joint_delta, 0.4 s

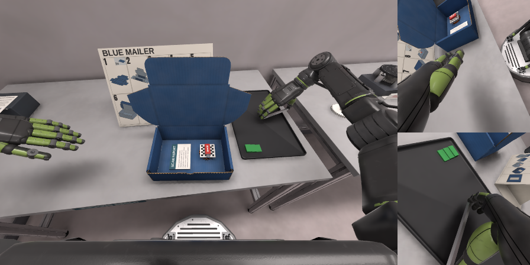R joints 76 40 -65 43 104 -98 -108, 559 -339 859, 12 -3 -99, -33 94 -7, 96, tips 14 -21 118, 21 120 116, 4 114 120, -12 112 119, -27 106 101. L joints 129 104 -105 115 116 -98 -50, 272 416 984, -5 13 -99, -34 93 14, 29, tips 55 -104 74, 27 -143 97, 4 -153 102, -17 -145 98, -40 -122 85. Torso joints 350. Base. Head 0 52. Camera 97 1 1311, 61 0 -79, 0 -100 0

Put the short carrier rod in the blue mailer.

R455618539726540536649500t500505501i499488505m500501499r500500499l499504497 Li500500500m499501501r500500500 B500500500
